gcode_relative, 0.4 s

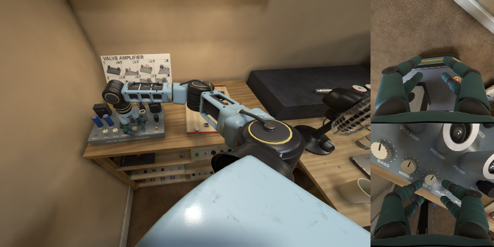R 541 -164 909, 0 -4 -100, -11 -99 4, 35, tips 18 -26 131, 19 26 131, -19 25 131, -19 -25 131. L 51 316 418, -10 0 -99, 98 -17 -10, 40, tips 19 28 131, 19 -28 131, -19 -28 131, -19 27 131. Base. Head -47 50. Camera 105 -55 1399, 44 -47 -77, -73 -68 0

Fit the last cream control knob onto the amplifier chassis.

T1 G91 G1 X-47.4 Y-66.3 Z22.3 A0.9 B0.7 C31.4 S35.2
T2 G91 G1 X0.0 Y0.0 Z0.0 A0.0 B0.0 C0.0 S40.1
